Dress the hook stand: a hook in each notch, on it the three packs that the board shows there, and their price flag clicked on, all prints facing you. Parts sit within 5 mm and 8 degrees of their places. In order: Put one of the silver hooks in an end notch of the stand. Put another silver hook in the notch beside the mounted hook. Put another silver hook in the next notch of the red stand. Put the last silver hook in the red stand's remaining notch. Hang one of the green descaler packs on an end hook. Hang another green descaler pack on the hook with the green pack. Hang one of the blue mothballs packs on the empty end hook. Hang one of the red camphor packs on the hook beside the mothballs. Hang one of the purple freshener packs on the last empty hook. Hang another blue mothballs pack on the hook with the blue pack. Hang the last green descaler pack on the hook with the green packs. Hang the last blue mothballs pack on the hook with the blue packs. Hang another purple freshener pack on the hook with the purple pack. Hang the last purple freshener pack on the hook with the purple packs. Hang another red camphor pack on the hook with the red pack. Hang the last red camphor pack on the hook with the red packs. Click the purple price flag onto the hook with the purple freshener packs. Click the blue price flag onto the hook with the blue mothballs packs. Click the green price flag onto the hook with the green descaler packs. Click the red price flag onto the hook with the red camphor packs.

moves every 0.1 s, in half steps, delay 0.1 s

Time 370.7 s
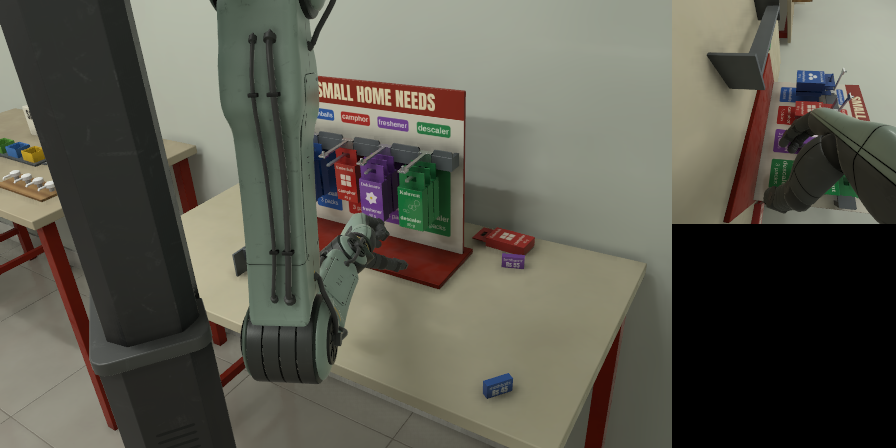C528 R514669529569557546458480588070t519512649i530601650m508600650r487548580e476614396

R555522477493526518500
R556520478493528518500
R555516477495528516500
R556510478498526517500
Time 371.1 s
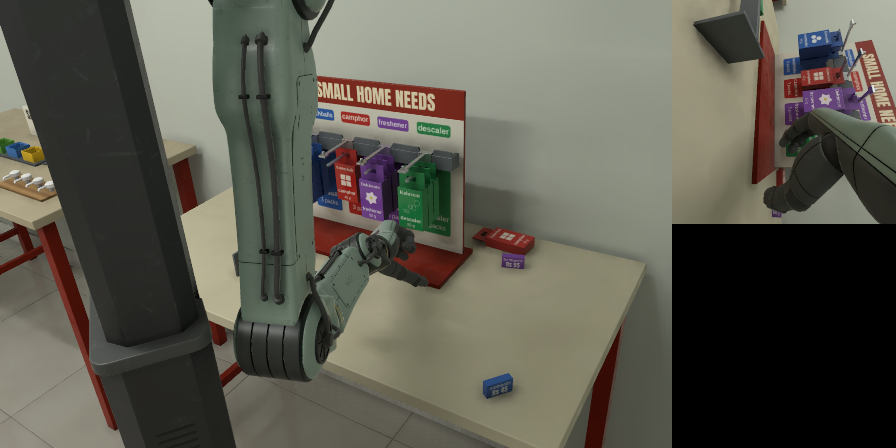C528 R526675523567568528480480596070t519512649i530601650m508600650r487548580e474614398

R558504481499526518500
R560498487499528518500
R564494492500528517500
R569494496502526519500
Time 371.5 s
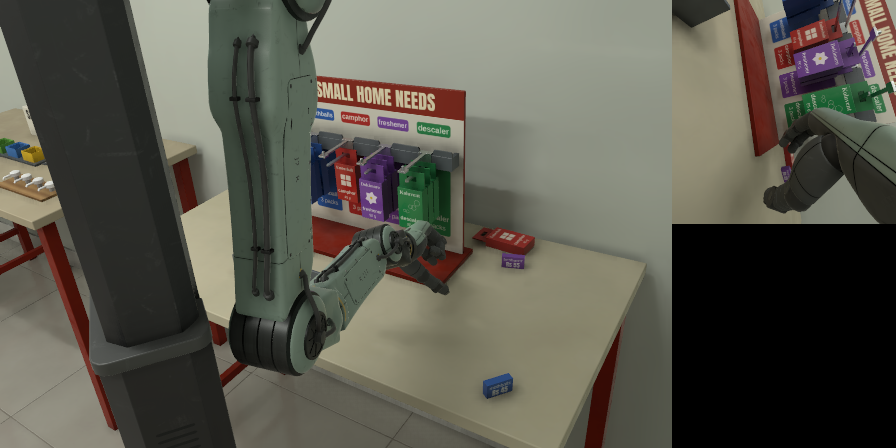C528 R538676519561578515502479598070t519512649i530601650m508600650r487548580e472615403

R576492501504526519500
R580490510504526519500
R581486522506522521500
R581482535507518520500
